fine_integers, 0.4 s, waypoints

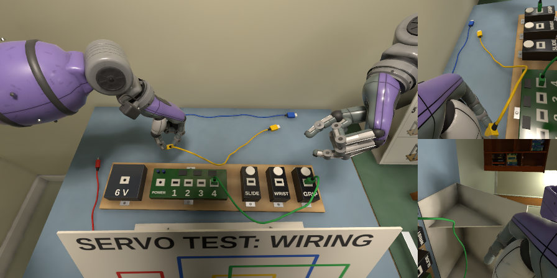R 315 -201 1034, -7 81 -58, -100 -9 0, 13, tips 15 27 124, 15 67 125, 6 44 74, -10 40 66. L 374 102 922, -34 15 -93, -52 79 32, 5, tips 15 -34 123, 15 -62 125, 7 -45 62, -10 -44 56. Base. Head 0 59. Camera 137 0 1340, 52 0 -86, 0 -100 0
31470,-20109,103387,-17269,15813,8936,1334,1538,2699,12423,1507,6707,12506,645,4358,7401,-981,4027,6610,37388,10182,92247,8594,-26991,-3605,477,1471,-3375,12348,1541,-6177,12473,672,-4527,6236,-984,-4363,5578,0,0,0,7,10280

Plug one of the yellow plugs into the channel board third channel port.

31481,-20119,103386,-17266,15812,8937,1318,1529,2716,12421,1474,6719,12499,638,4371,7424,-980,4028,6600,34132,6254,92267,5116,-25947,-2216,0,1471,-3675,12248,1541,-5777,12373,672,-4425,6432,-984,-4263,5678,-6,3,0,7,10272
